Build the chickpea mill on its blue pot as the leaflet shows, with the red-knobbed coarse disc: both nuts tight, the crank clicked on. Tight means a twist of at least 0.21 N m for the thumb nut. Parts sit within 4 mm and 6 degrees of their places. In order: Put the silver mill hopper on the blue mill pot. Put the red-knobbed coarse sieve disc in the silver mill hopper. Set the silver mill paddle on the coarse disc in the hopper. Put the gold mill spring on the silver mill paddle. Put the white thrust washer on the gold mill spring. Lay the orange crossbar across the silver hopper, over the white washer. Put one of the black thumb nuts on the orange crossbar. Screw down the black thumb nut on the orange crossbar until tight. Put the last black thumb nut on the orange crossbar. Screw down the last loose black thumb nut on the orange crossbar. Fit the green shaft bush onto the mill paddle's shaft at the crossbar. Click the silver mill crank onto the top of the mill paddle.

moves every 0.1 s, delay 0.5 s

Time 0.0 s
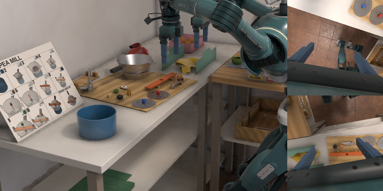C522 R561649779500600499459499409110e612608832 L522634682500600500542500591110e562582618

hold
B501501501
B503504505
B506509509
B509514514
B512518518
B515521523
B517525526
B519529530
B521532533
B522534535
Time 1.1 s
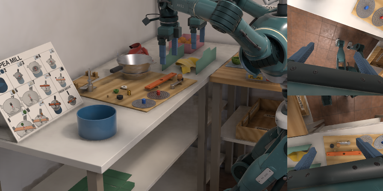C522 R556649775500600499461499408110e606608829 L520634678500600500540500592110e561582614

B524536538
B525537539
B525539540
B525540541
B526539541
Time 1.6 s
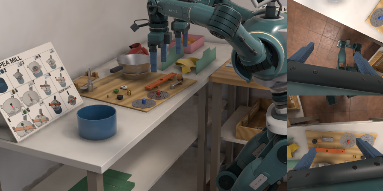C522 R536649756500600499471499404110e580608816 L509634656500600500530500595110e557582597

B526538541
B524537539
B523536537
B522533534
B521531532
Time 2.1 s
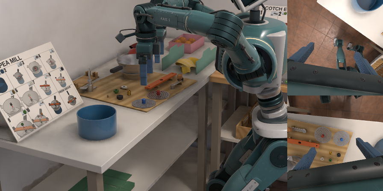C522 R510649727500600499485499401110e545608792 L499634624500600500516500599110e555582573

B518528529
B516525526
B514521522
B512516517
B509512513
